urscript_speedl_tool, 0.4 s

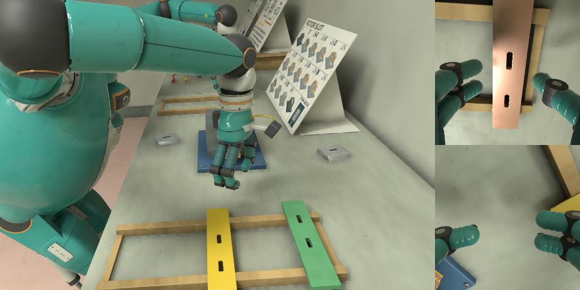R 23 348 579, 0 100 0, -48 0 -88, 48, tips 0 -34 130, 12 32 131, -12 32 131. L 23 338 1183, 0 100 0, 100 0 4, 49, tips 0 33 146, 12 -32 146, -12 -33 147. Base. Camera 401, -2 43 90, 100 5 0

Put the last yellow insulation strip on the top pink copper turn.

speedl(in_tool([0.010, 0.039, 0.003, 0.01, 0.01, -0.65]), a=5) # right
rq_move(157) # right
set_thumb([0.000, 0.000, 0.000]) # right
set_index([0.000, 0.000, 0.000]) # right
set_middle([0.000, 0.000, 0.000]) # right
speedl(in_tool([0.000, 0.000, 0.000, 0.00, 0.00, 0.00]), a=5) # left
rq_move(156) # left
set_thumb([0.000, 0.000, 0.000]) # left
set_index([0.000, 0.000, 0.000]) # left
set_middle([0.000, 0.000, 0.000]) # left
set_base([0.000, 0.000, 0.000])
